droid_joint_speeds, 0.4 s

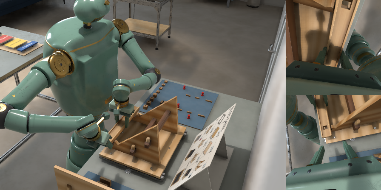R joints 36 84 -46 124 126 -77 -42, 325 -290 144, -4 50 -86, 100 8 0, 60. L joints 57 -3 -80 103 108 -139 65, 287 -85 92, 0 0 -100, -100 -7 0, 41. Torso joints 387. Base. Camera 914 -1027 1037, -40 72 -56, 87 49 2

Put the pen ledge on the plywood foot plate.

[0.00, 0.00, 0.00, 0.00, 0.00, 0.00, 0.00, 0.46, -0.03, 0.01, 0.00, -0.01, -0.04, 0.01, -0.04, 0.99, 0.000, 0.000, 0.000, 0.000]
